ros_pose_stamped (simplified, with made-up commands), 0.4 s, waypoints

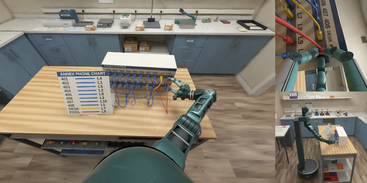R 632 -222 152, 82 58 5, 31 -52 80, 14, tips 0 -13 153, 13 8 153, -15 8 153. Base. Head 0 50. Camera 106 0 661, 64 0 -77, 0 -100 0
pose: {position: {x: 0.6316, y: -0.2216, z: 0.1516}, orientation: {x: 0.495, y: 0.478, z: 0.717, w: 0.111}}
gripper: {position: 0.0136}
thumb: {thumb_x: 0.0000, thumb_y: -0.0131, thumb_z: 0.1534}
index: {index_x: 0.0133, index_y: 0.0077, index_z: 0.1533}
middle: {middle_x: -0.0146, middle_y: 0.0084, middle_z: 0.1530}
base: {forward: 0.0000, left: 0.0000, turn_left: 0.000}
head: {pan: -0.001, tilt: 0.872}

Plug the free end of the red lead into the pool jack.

pose: {position: {x: 0.6368, y: -0.2209, z: 0.1502}, orientation: {x: 0.495, y: 0.478, z: 0.717, w: 0.110}}
gripper: {position: 0.0000}
thumb: {thumb_x: 0.0000, thumb_y: -0.0028, thumb_z: 0.1488}
index: {index_x: -0.0023, index_y: -0.0017, index_z: 0.1445}
middle: {middle_x: -0.0145, middle_y: 0.0085, middle_z: 0.1529}
base: {forward: 0.0001, left: 0.0000, turn_left: 0.001}
